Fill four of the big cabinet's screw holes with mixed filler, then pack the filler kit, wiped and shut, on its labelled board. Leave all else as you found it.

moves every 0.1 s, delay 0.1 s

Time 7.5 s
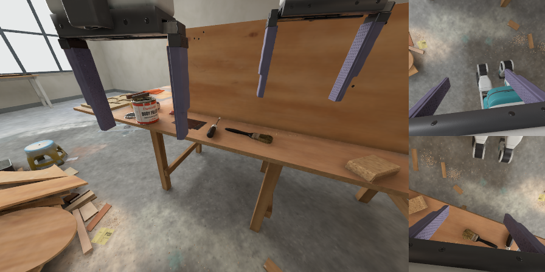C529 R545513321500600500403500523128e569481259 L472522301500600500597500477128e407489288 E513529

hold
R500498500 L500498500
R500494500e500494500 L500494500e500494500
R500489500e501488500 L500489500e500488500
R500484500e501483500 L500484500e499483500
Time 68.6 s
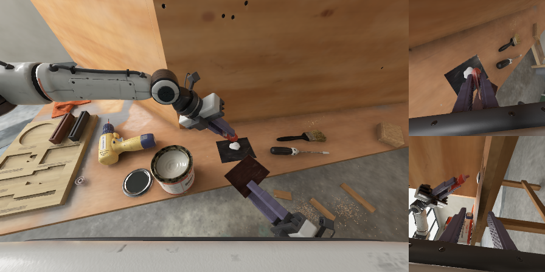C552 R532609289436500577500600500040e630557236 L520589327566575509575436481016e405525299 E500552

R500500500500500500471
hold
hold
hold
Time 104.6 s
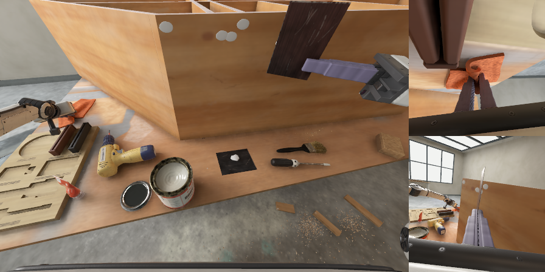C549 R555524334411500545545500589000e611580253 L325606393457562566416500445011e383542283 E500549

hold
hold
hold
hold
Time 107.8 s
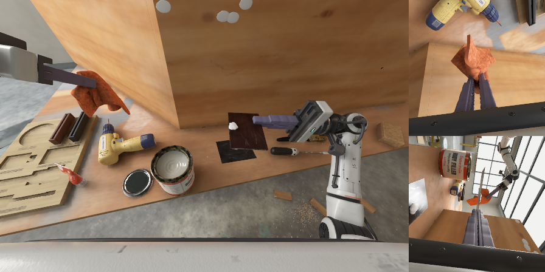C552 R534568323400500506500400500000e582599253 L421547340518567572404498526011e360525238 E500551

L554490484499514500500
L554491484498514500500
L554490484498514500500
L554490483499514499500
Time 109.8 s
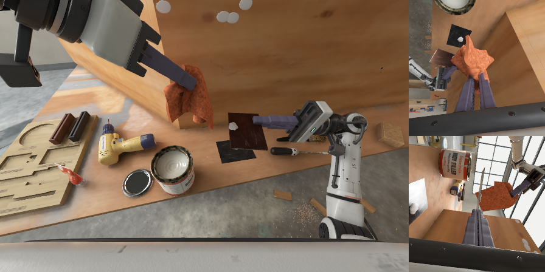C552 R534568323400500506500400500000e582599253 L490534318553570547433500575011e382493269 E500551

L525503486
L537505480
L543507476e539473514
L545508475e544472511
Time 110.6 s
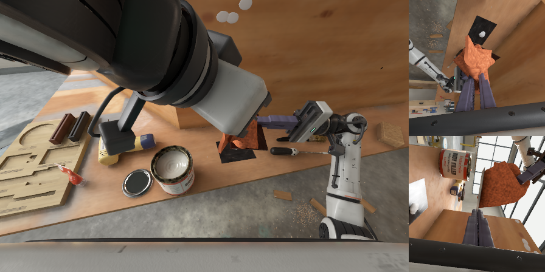C552 R534568323400500506500400500000e582599253 L518544303553571547433500575011e408478278 E500551

L501540499
L500533500
L500523505e506509510
L501514513
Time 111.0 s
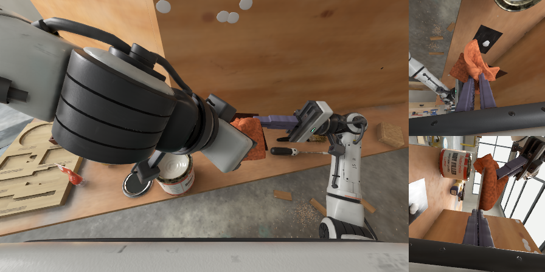C552 R534568323400500506500400500000e582599253 L519560303553570547434500575011e415483286 E500551

L501507520
L501503526
L501501529
L501500530
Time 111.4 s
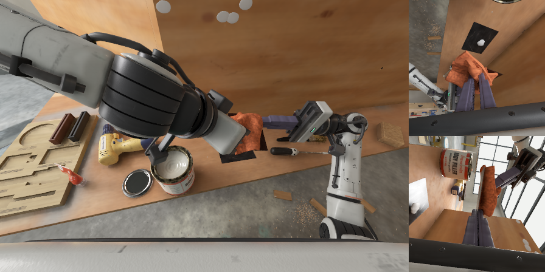C552 R534568323400501507499400499000e583599253 L520563312554570547434501575011e415486288 E500551

L501501530
L501501529
L501501529
L501501528
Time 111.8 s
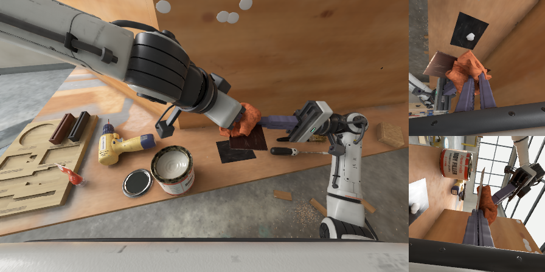C552 R534568323400501507499400500000e583599253 L520563325553570547434501575011e414489290 E500551

L500501513
L499501489
L498500474
L498501469
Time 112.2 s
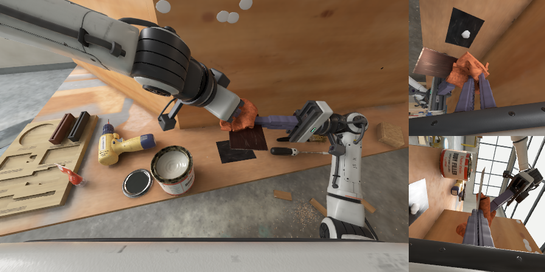C552 R534568323400501506499400500000e583599253 L520563326553570547434500575011e414490290 E500551

L499502469
L499501470
L498501470e504491495
L498501469
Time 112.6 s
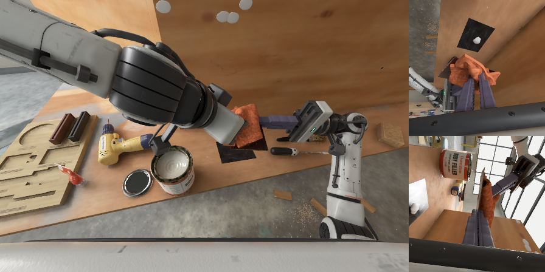C552 R534568323400501506499400500000e583599253 L519563314553570547433500575011e414488289 E500551

L499497472
L499491478
R500500500499500501500 L498481486
L497470495
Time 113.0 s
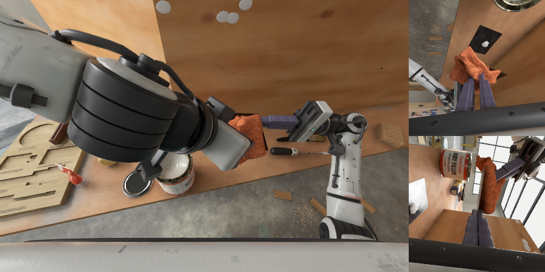C552 R534568323400500506500400500000e582599253 L519560303553570547434500575011e415483286 E500551

L491466503
R500500500 L482468510
L472473516
L464477521
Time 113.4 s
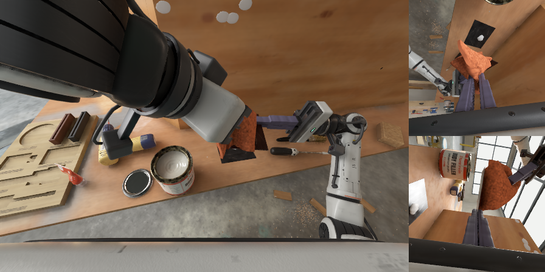C552 R534568323400500506500400500000e582599253 L512546305553570547434500575011e406480279 E500551

L459479523
L459480523
L466484519e472516483
L476490513
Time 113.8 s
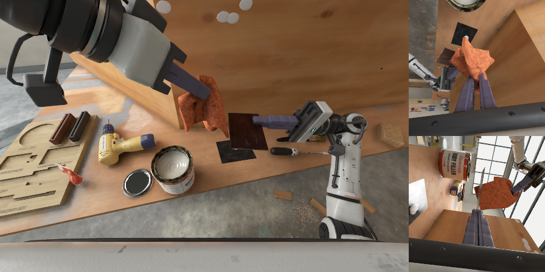C552 R534568323400500506500400500000e582599253 L495536315554570547434501575011e387489271 E500551

L487494507
hold
hold
hold
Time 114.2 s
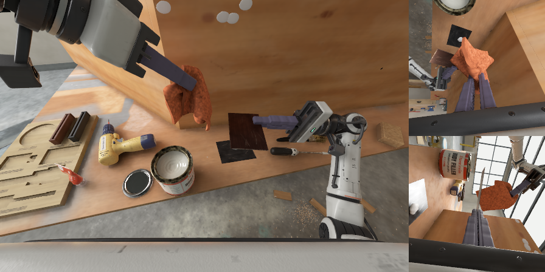C552 R534568323400500506500400500000e582599253 L490534318553570547434500575011e382492267 E500551

hold
hold
hold
hold
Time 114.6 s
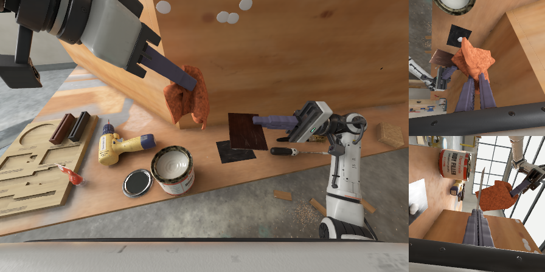C552 R534568323400500506500400500000e582599253 L490534318553570547434500575011e382492267 E500551

hold
hold
hold
hold
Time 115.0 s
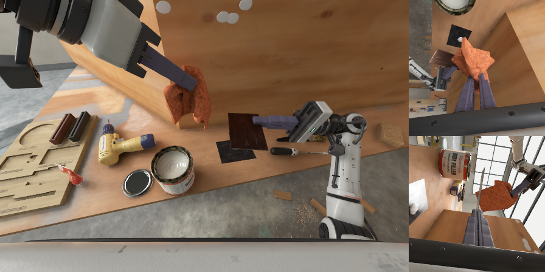C552 R534568323400500506500400500000e582599253 L490534318553570547434500575011e382492267 E500551

hold
hold
hold
hold
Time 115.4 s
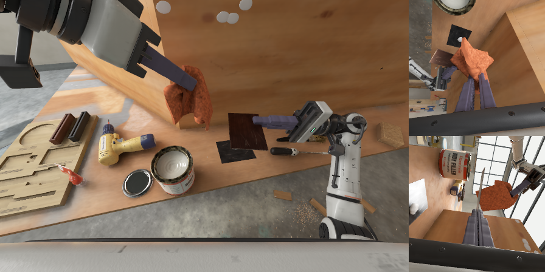C552 R534568323400500506500400500000e582599253 L490534318553570547434500575011e382492267 E500551

hold
hold
hold
hold
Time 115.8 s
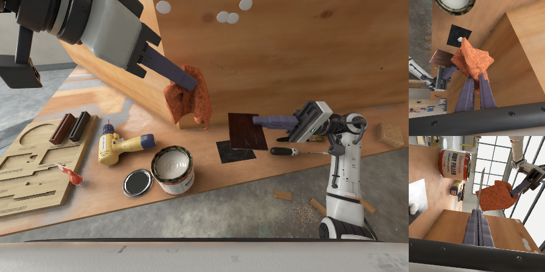C552 R534568323400500506500400500000e582599253 L490534318553570547434500575011e382492267 E500551

hold
hold
hold
hold
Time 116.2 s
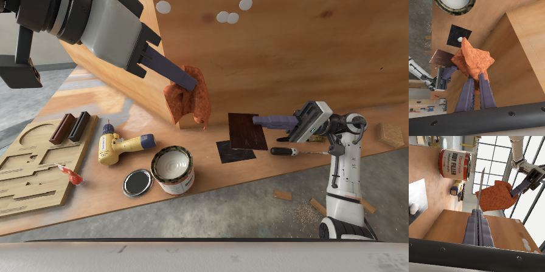C552 R534568323400500506500400500000e582599253 L490534318553570547434500575011e382492267 E500551

hold
hold
hold
hold
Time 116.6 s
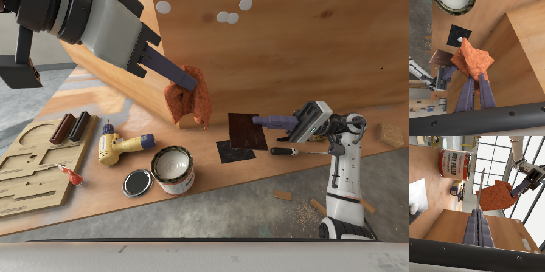C552 R534568323400500506500400500000e582599253 L490534318553570547434500575011e382492267 E500551

hold
hold
hold
hold
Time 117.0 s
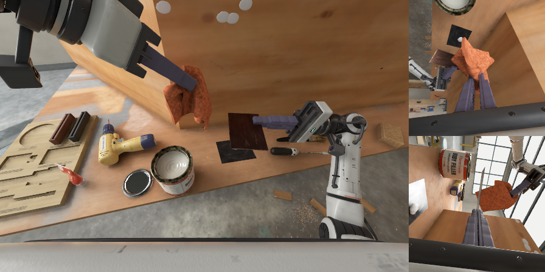C552 R534568323400500506500400500000e582599253 L490534318553570547434500575011e382492267 E500551

R500502497494501501500
R499505494486503503500
R499508489477506506500
R499511485468507508500
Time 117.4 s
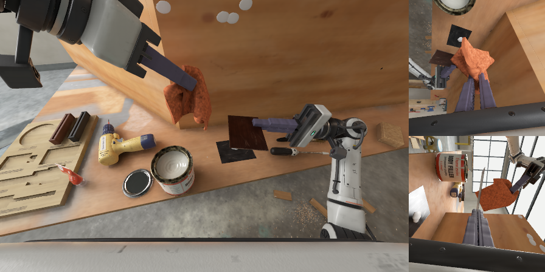C552 R533570321401498510504401515000e582600249 L490534318553571547434500575011e382492267 E500551

R499513484464508509500e492511459
R499513485464508510500
R499513485464507512500 L500499500
R499513485464506514500
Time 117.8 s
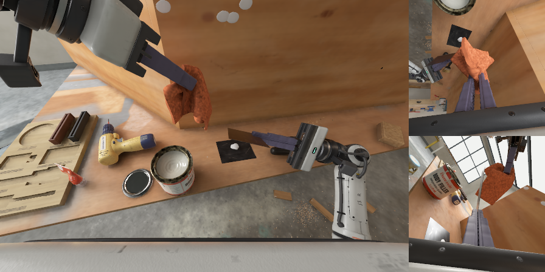C552 R533575314403493525522425563000e579605231 L490534318553570547434500575011e382492267 E500551

R499513485464506515500
R499513485464506515500
R499513485465505516500e486494460
R499513486466505517500e484492461
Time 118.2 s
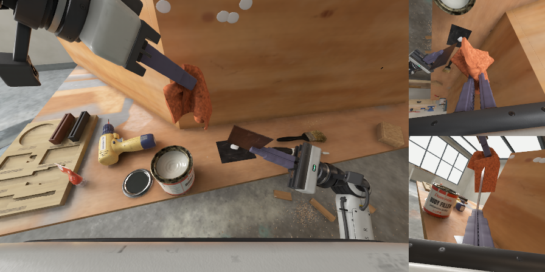C552 R532581307409489540541476588000e575604212 L490534318553570547434500575011e382492267 E500551

R499513487466506518500e485490461
R500512486467506519500e486488462
R500512486467505520500e486485464
R500513486467505521500e486483466
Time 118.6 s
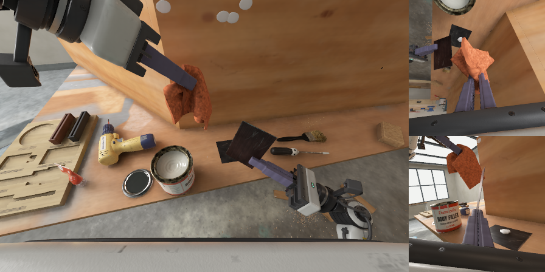C552 R532587301417488555548535580000e568600194 L490534318553571547434500575011e382492267 E500551

R500513486468506522500
R500513487469506522500
R500512487470506523500
R500513486470507523500
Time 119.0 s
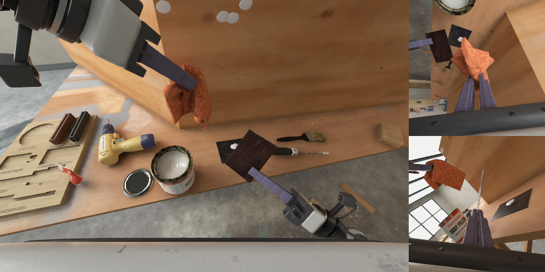C552 R532593295426491567533582546000e561591180 L490534318553570547434500575011e382492267 E500551

R500514486471507523500
R500517487473506522500
R500523492482504515500
R499529496491502507500
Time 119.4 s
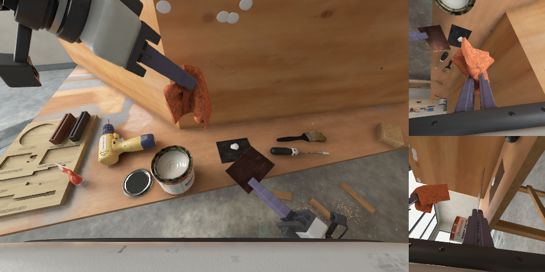C552 R532600289436498577504600505000e557581168 L490534318553570547434500575011e382492267 E500551

R500523499
R500514500e496505504
R500507500e497503503
Re499501500
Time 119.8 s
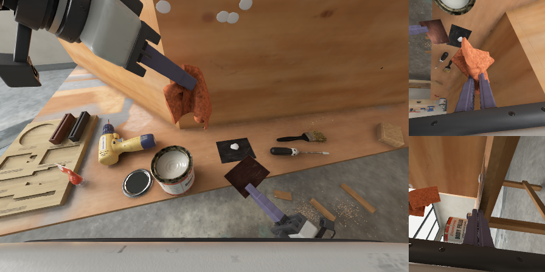C552 R532609289437500577500600500000e555582169 L490534318553571547434500575011e382492267 E500551

hold
hold
hold
hold
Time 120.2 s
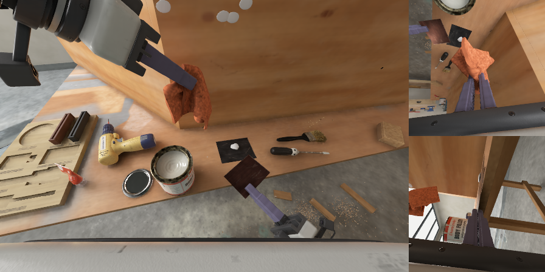C552 R532609289437500577500600501000e554582169 L490534318553570547434500575011e382492267 E500551

hold
L506506503500499500500
L514513508500496500500
L525521514500492500500
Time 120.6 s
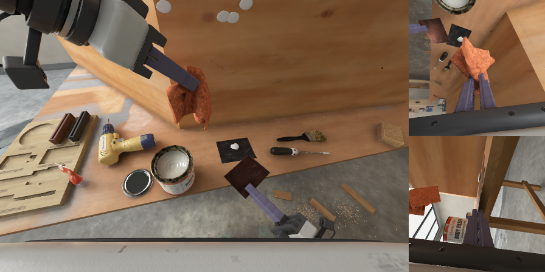C552 R532609289437500577500600500000e555582169 L492536319552571548432500573011e383491268 E500551

L533528519500489500500
L536531521500487500500e555481530
L537531521500486500500
L537531521500487500500
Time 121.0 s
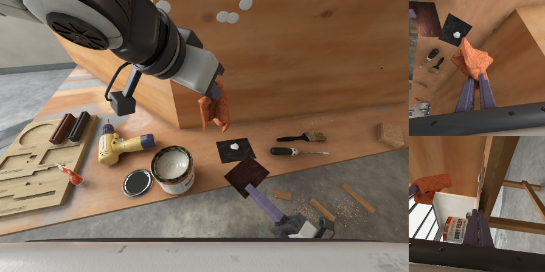C552 R532609289437500577500600500000e554582169 L507549327543572555421500561011e401484280 E500551

L536532521500486499500
R500500500499500500500 L536532521501486499500
L536532520501487500500
L531535517500488500500
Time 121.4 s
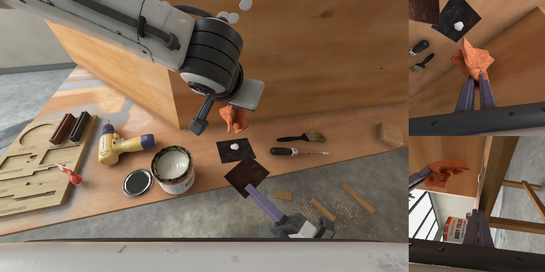C552 R532609289437500577500600500000e555582169 L523563336531572562410500544011e429486291 E500551

L523539512500490499500e547522509
L513543505501493499500
L505547499
L500546496
